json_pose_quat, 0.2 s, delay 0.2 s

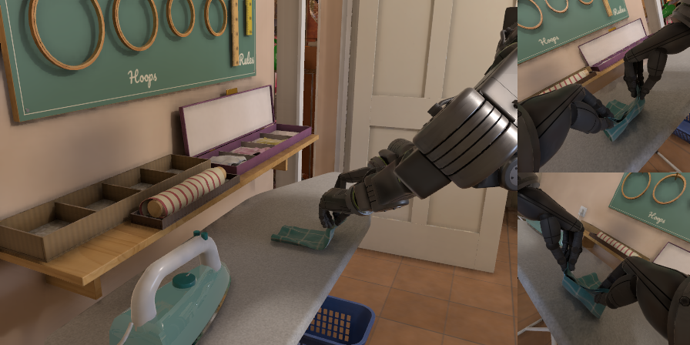R 412 118 962, 20 41 -89, 84 40 37, 0, tips 11 30 105, 14 41 105, 3 41 105, -10 38 103, -23 40 92. L 399 197 963, 24 -38 -89, -92 19 -33, 0, tips 13 -33 105, 20 -41 105, 3 -40 106, -10 -38 102, -23 -40 92. Base. Camera 89 1080 1366, 47 -83 -30, -87 -50 0
{"right": {"position": [0.412, 0.118, 0.962], "rotation": [0.020, -0.496, -0.835, -0.235], "gripper": 0.000, "thumb": [0.011, 0.030, 0.105], "index": [0.014, 0.041, 0.105], "middle": [0.003, 0.041, 0.105], "ring": [-0.010, 0.038, 0.103], "little": [-0.023, 0.040, 0.092]}, "left": {"position": [0.399, 0.197, 0.963], "rotation": [0.019, 0.593, -0.771, 0.231], "gripper": 0.000, "thumb": [0.013, -0.033, 0.105], "index": [0.020, -0.041, 0.105], "middle": [0.003, -0.040, 0.106], "ring": [-0.010, -0.038, 0.102], "little": [-0.023, -0.040, 0.092]}, "base": [0.000, 0.000, 0.000]}

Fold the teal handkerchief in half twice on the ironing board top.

{"right": {"position": [0.445, 0.121, 0.967], "rotation": [0.096, -0.523, -0.826, -0.187], "thumb": [0.014, 0.050, 0.098], "index": [0.016, 0.030, 0.101], "middle": [0.004, 0.036, 0.103]}, "left": {"position": [0.430, 0.200, 0.967], "rotation": [0.089, 0.601, -0.771, 0.191], "thumb": [0.014, -0.052, 0.098], "index": [0.017, -0.031, 0.101], "middle": [0.004, -0.033, 0.102], "little": [-0.023, -0.041, 0.092]}}
